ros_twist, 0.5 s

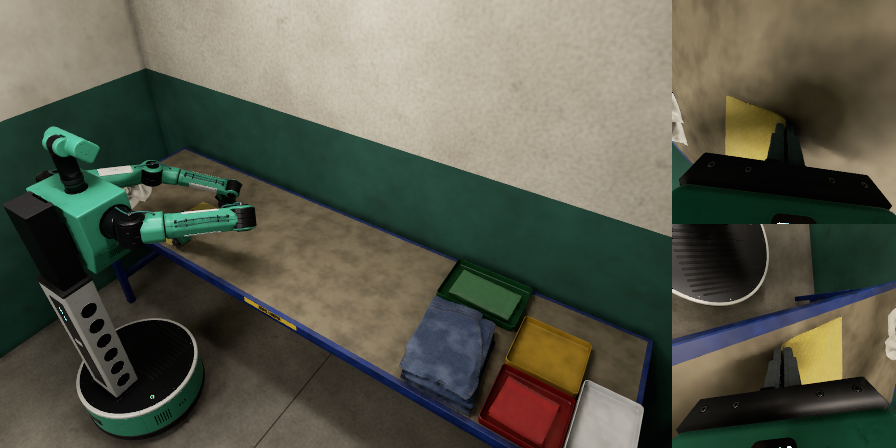R 364 -35 21, 1 53 -85, 1 85 53, 3. L 669 -41 20, 1 53 -85, -2 -85 -53, 3. Base. Camera -601 -1577 1470, 65 43 -63, 55 -84 0

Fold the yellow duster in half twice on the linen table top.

right_twist: {linear: {x: 0.000, y: -0.005, z: 0.006}, angular: {x: 0.00, y: 0.00, z: 0.00}}
right_gripper: {position: 0.018}
left_twist: {linear: {x: 0.000, y: -0.004, z: 0.006}, angular: {x: 0.00, y: 0.00, z: 0.00}}
left_gripper: {position: 0.019}
cmd_vel: {linear: {x: 0.000, y: 0.000}, angular: {z: 0.000}}
